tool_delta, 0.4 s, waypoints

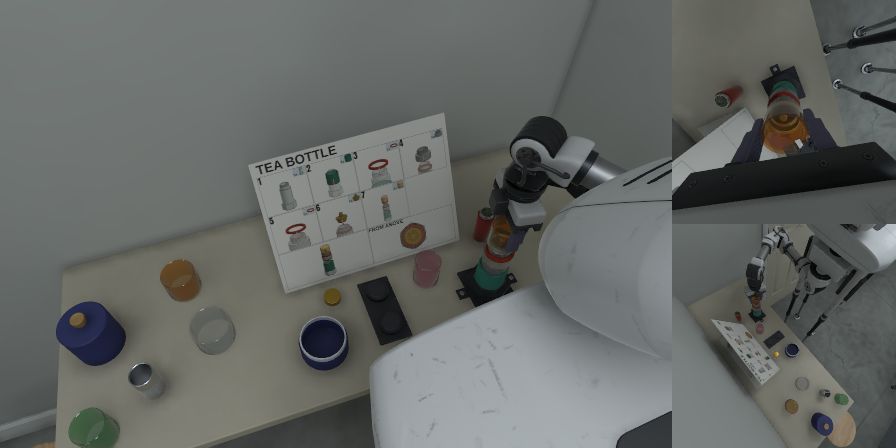R 273 752 546, 0 100 0, 11 0 -99, 53. Base. Camera 951, -5 79 61, 100 6 0

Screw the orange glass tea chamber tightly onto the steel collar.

R500500510500500500490
